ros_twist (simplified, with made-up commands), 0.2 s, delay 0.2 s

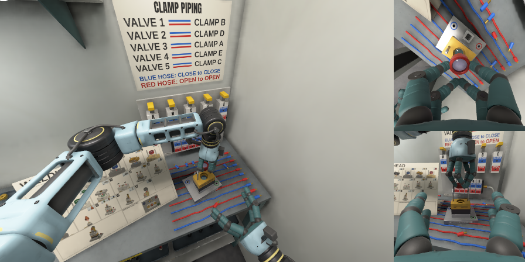R 357 -65 1011, 77 64 7, 64 -77 0, 112, tips 19 -66 131, 19 66 131, -19 66 131, -19 -66 131. L 481 21 1024, 3 0 -100, 97 -25 3, 29, tips 19 23 131, 19 -22 130, -19 -6 131, -19 4 131. Base. Camera 138 13 1474, 77 12 -62, 16 -99 0

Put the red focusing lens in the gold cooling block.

right_twist: {linear: {x: 0.000, y: 0.000, z: 0.000}, angular: {x: 0.00, y: 0.00, z: 0.00}}
right_gripper: {position: 0.112}
right_thumb: {thumb_x: 0.000, thumb_y: 0.000, thumb_z: 0.000}
right_index: {index_x: 0.000, index_y: 0.000, index_z: 0.000}
right_middle: {middle_x: 0.000, middle_y: 0.000, middle_z: 0.000}
right_ring: {ring_x: 0.000, ring_y: 0.000, ring_z: 0.000}
left_twist: {linear: {x: 0.000, y: -0.002, z: -0.026}, angular: {x: 0.00, y: 0.00, z: 0.00}}
left_gripper: {position: 0.014}
left_thumb: {thumb_x: 0.000, thumb_y: 0.000, thumb_z: 0.000}
left_index: {index_x: 0.000, index_y: 0.000, index_z: 0.000}
left_middle: {middle_x: 0.000, middle_y: 0.000, middle_z: 0.000}
left_ring: {ring_x: 0.000, ring_y: 0.000, ring_z: 0.000}
cmd_vel: {linear: {x: 0.000, y: 0.000}, angular: {z: 0.00}}
